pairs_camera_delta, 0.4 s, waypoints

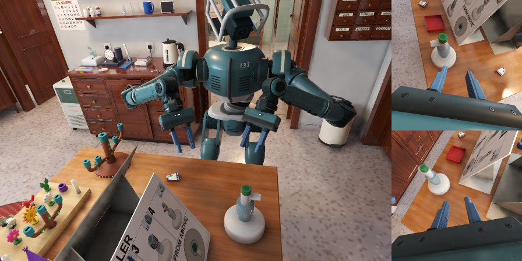R -32 55 776, 30 95 -4, -92 28 -28, 35. L 180 53 784, -36 93 4, -75 -32 58, 42. Base. Camera 723, -7 -83 -55

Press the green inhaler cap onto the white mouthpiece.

R: position x=+0 y=+0 z=+0 | L: position x=+1 y=-3 z=+4 rotation rx=-0.2 ry=+0.3 rz=-0.4
